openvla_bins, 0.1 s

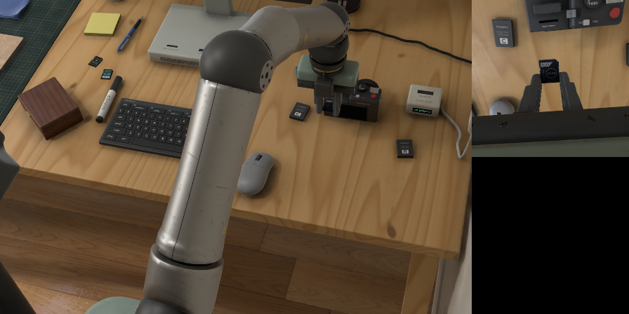R 186 -99 1472, 10 62 78, 95 17 -26, 24. Camera 1934, -10 -62 -78

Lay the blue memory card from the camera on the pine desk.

124 134 123 128 128 128 50
